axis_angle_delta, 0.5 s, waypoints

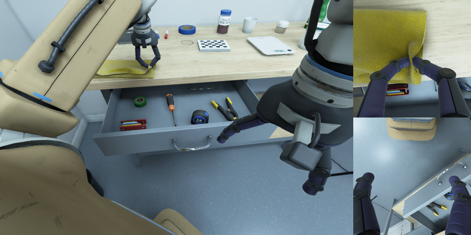R 284 12 258, 0 0 -100, 0 100 0, 126, tips 0 -74 146, 0 74 147. L 489 505 183, 16 13 -98, 66 -75 1, 0, tips 0 7 145, 0 -9 146. Camera 98 51 496, 53 42 -74, 62 -79 0

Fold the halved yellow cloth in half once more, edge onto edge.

right position: 0.0 0.0 0.0; rotation: 0.74 -0.67 -0.03 0.1
left position: -0.8 -0.7 -0.1; rotation: 0.10 0.17 -0.98 2.1; thumb: 0.0 -2.4 -1.4; index: 0.0 3.5 -2.3
